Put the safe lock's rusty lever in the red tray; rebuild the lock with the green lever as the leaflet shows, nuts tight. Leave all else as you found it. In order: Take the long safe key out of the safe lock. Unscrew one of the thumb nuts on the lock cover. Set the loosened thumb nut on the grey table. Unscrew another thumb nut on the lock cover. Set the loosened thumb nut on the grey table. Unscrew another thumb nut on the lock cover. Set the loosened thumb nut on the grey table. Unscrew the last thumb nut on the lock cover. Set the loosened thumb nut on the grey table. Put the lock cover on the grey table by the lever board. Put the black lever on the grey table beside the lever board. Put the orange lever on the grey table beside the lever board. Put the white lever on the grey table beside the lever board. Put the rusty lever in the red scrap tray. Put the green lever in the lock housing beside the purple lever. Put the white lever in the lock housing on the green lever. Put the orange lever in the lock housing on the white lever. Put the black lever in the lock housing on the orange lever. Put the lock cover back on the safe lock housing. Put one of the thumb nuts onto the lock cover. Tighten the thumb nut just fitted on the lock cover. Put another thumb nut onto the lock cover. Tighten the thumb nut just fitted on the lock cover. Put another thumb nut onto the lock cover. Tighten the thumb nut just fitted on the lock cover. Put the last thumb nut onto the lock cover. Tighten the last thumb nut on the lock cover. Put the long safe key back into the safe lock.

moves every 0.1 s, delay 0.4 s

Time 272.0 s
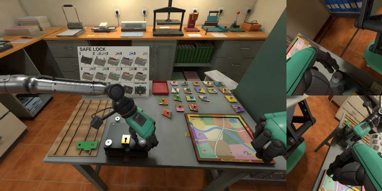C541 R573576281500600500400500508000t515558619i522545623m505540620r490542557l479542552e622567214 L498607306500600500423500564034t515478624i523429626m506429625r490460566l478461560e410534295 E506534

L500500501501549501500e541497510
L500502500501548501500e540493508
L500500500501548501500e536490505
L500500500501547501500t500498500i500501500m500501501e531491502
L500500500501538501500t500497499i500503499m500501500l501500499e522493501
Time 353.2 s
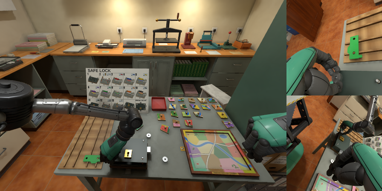C537 R573579289500600500400500508000t515559618i522544622m505540620r490542557l479542551e620574224 L468630314501600500587499550018t515469624i524436625m507436625r490460561l479461556e420546302 E506534

L500499500500463500500l500499498e487502494
L500500501500462500500t502490498i499505499e485503492
L500500500500463499500t501492498r499499499l500499499e482504490
L500499500500463499500t501494498i499504499m500505498e480502489
L500500500500463499500t501495499r500499499l500500499
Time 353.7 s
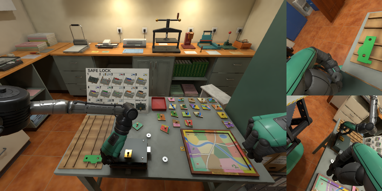C537 R573579289500600500400500508000t515559618i522544622m505540620r490542557l479542551e620574224 L468630315500600500551500586018t515469624i524436625m506436625r490459558l479459553e416549300 E506534

L501500500500463500500m500504499r500498499
L501499500500464500500
L500500501500464499500t500494498e476498482
L500500501500463499500e475496481
L500500500500463500500
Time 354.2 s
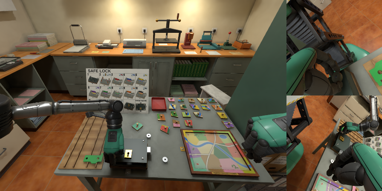C537 R573579289500600500400500508000t515559618i522544622m505540620r490542557l479542551e620574224 L468630315500600500484500599018t516469624i524436625m506437625r490458556l478458551e406551294 E506534

L500500500500463500500
L500499500500464500500
L500500499501464499500
L500500499501463499500e480493476
L500499499500463500500e483491477
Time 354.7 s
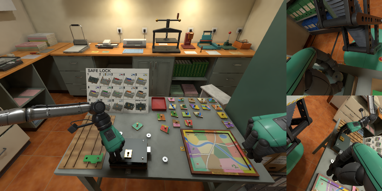C537 R573579289500600500400500508000t515559618i522544622m505540620r490542557l479542551e620574224 L467630315499600500426500567017t515470624i523436625m506438625r490457556l478458551e393549284 E506534

L500500500500463500500t501491498m500502499e486493479
L500500500500463500500t501490498i500504499
L500500499500465500500
L501499499500467500500t502489497i499505499m500503499
L501500500500467500500
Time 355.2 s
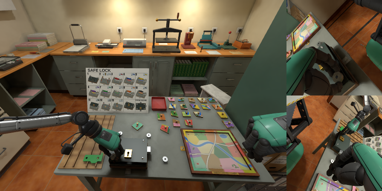C537 R573579289500600500400500508000t515559618i522544622m505540620r490542557l479542551e620574224 L467630316499600500400499506017t515470624i523437625m506439625r490457556l478458551e384547272 E506534

L501500499500467500500
L501500499500466500500
L501500500501464500500
L501500500501463500500
L502500501501462500500t505489498
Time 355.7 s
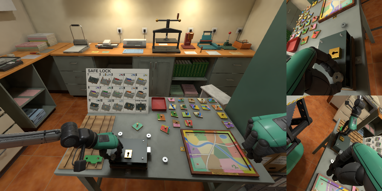C537 R573579289500600500400500508000t515559618i522544622m505540620r490542557l479542551e620574224 L467630315499600499415499447017t513470624i523437625m506439625r490457556l478458551e380547265 E506534

L501500501500462501500
L501500501500462501500
L502500501500463501500e520519525
L501500501500463501500e524519526
L501500502500462501500e527521526
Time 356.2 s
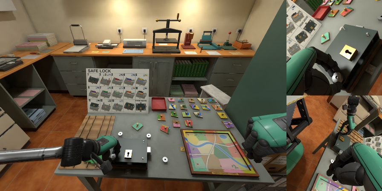C537 R573579289500600500400500508000t515559618i522544622m505540620r490542557l479542551e620574224 L467630315501600500466500406017t513470624i523438625m506439625r490457556l478458551e382553267 E506534

L501500502500462501500e529523524
L501500502500465501500e528521520
L501500502500472502500
L501500502499481502500
L501500502499490501500t506488496m500502499
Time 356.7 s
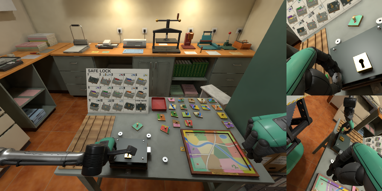C537 R573579289500600500400500508000t515559618i522544622m505540620r490542557l479542551e620574224 L467630315501600500532499405017t513470625i523438625m506439625r490457556l478458551e393563279 E506534

hold
hold
hold
hold
hold
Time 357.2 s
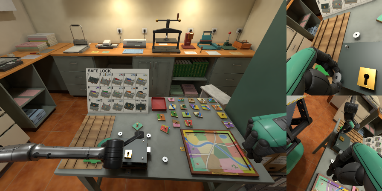C537 R573579289500600500400500508000t515559618i522544622m505540620r490542557l479542551e620574224 L467630314501600500564499423017t513470624i523437625m506438625r490457556l478458551e400568283 E506534

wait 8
Lt503494499i500502500m500501500
Lt501500500i500501500m500501500
Lt500501500i500499500m500499500
Lt501501500i500498500m500498500
Lt501501500i500497500m500497500
Lt501502500i500497500m500497500
Lt501506500i500494500m500493500r500502504l500501503
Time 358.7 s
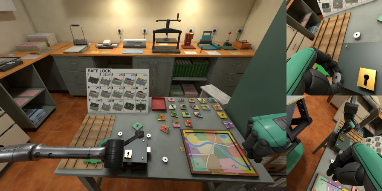C537 R573579289500600500400500508000t515559618i522544622m505540620r490542557l479542551e620574224 L467630315501600500564499423019t513472624i523437625m506438625r490457556l478458551e400568283 E506534

Lt502506500r500501503
Lt501503500r500502507l501502506
Lt501500500r500500504
L500500500500504500500r500500504l500500503
L500500500500512500500r500500502l500500502
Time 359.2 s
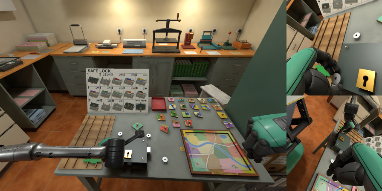C537 R573579289500600500400500508000t515559618i522544622m505540620r490542557l479542551e620574224 L467630315500600500564499423032t514478624i523430625m506430625r490458559l478459553e400568283 E506534

L499500500500524500500r500500502
L500499500500537500500
L500499500500545500500r500501501l501500501e468473477
L500499499500548499500r500501501e468471472
L500499499500549499500e471472470
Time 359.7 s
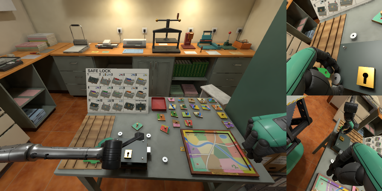C537 R573579289500600500400500508000t515559618i522544622m505540620r490542557l479542551e620574224 L467630315500600499549499413033t515478624i523429625m506429625r490459564l478461558e396566281 E506534

L500500500500549499500e477476472
L499500500500547499500e484480478
L499499500500543499500e490483487
L500499500500540499500e495485495
L500499501500536498500e499488502
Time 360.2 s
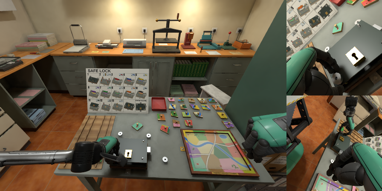C537 R573579289500600500400500508000t515559618i522544622m505540620r490542557l479542551e620574224 L467630315499600499467498406033t515478624i523429625m506429625r490460566l479461559e382553268 E506534

L500499502500533498500
L500500501500532499500
L500498501500533500500
L500499500500534500500
R500500500 L501499500500537499500
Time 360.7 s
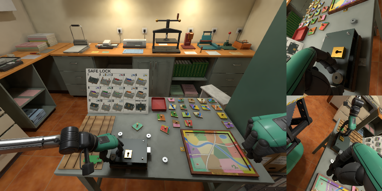C537 R573579289500600499400500508000t515559618i522544622m505540620r490542557l479542551e620574224 L467630315499600500413499450033t515478624i523429625m506429625r490460566l479461559e380545266 E506534

L501500500500542499500
L501500501499547500500
L501500501499549500500
L501499500500549500500e529504532
L500500499500548500500e531502531
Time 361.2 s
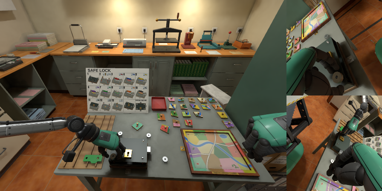C537 R573579289500600500400500508000t515559618i522544622m505540620r490542557l479542551e620573224 L467630315499600501401499513033t515478624i523429625m506429625r490460566l479461559e385546274 E506534

L499500500500548501500e532501529
L499500500500549501500e533502527
L500499501500549501500e533500524
L500500500500549501500e532499520
L500500500501549501500e530496517
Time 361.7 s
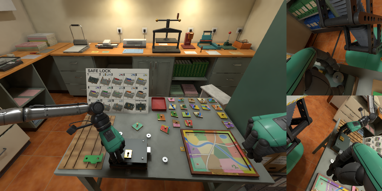C537 R573579289500600500400500508000t515559618i522544622m505540620r490542557l479542551e620574224 L468630315501600500447500585033t515478624i523429625m506429625r490460566l479461559e399549290 E506534

L499500500501549501500e528491516
L499501500501549501500e525490513
L499500501501549501500e521491510
L500499502501545501500t500499500e516491507
L500500500501534501500t500494499i500503499m500503499r500500499l500500499
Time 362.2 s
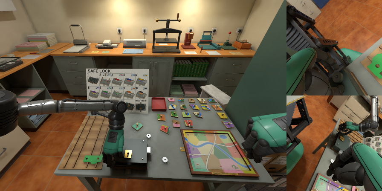C537 R573580289500600500400500508000t515559618i522544622m505540620r490542557l479542551e620574224 L468630315502600500533500594033t515478624i523429625m506429625r490460566l479461559e415547300 E506534

L500499500501522501500t500499500i501500500m501500500r500500501l500501500
L499500500501511501500m501500500r500500501
L500500501i500499501l500500501
hold
Lt500497500i500504500m500503500
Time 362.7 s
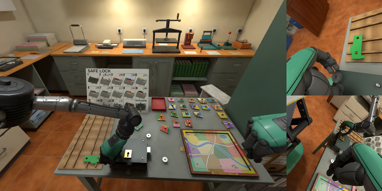C537 R573580289500600500400500508000t515559618i522544622m505540620r490542557l479542551e620574224 L468630315501600500585499552029t515474624i523431625m506431625r490460565l479461559e421544303 E506534

Lt500495500i500506499m500505500
Li500506500
Lt500496500i500505500m500505500
Lt500496500i500505500m499500500
L500500500t500496500i500499500m500499500
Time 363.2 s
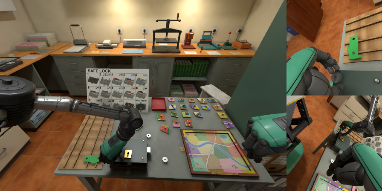C537 R573580289500600500400500508000t515559618i522544622m505540620r490542557l479542551e620574224 L468630315500600500587500549026t515474624i524433625m507432625r490460566l479461560e422544303 E506534

Lt500499500i500502500m500502500
Lt501496499i499504499m500504499r500500499l500500499
Lt501492497i499508498m500506498r500500497l500500497
Ll501500497
Lt501491497m500506498r500500497
Lt501491498r500500497l501499497
Lr500500497
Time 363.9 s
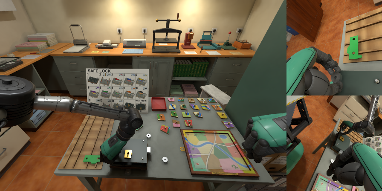C537 R573579289500600500400500508000t515559618i522544622m505540620r490542557l479542551e620574224 L467630315500600500587500549018t515469624i524438626m506435625r490460564l479461558e422544303 E506534

Lt501492499m499505499r500500497l500500498
Lt501493499i499505499m500504499r500500497l500500498
Lt501493498m500504499l500500498
L500500500500496500500r500499498
L500500500500488500500l500499499
L500499500500479500500
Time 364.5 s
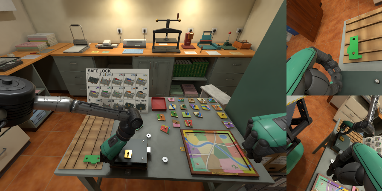C537 R573579289500600500400500508000t515559618i522544622m505540620r490542557l479542551e620574224 L467630315500600500587500549017t515469624i524438626m506436625r490460560l479460554e422544303 E506534

L500499500500470500500r499499499l500499499
L500500500500465499500e489504496
L500500499500463499500e487503495
L501499500500463500500r500499499e485504493
L501499500500463500500t501492498m500505498e483505491
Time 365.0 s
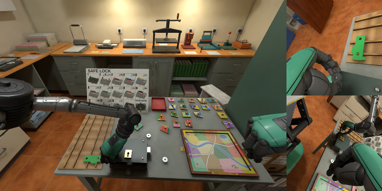C537 R573579289500600500400500508000t515559618i522544622m505540620r490542557l479542551e620574224 L467630315500600500570500572018t515469624i524438626m507435626r490459558l479459552e420546302 E506534

L501500500500463499500i498506498r500499499l500499499e480503489
L501499500500463499500t501491498i498507498e478502488
L501499500500464499500t501490497m499505498e477501486
L501499501500464499500e476501485
L501499501500463500500e476500483
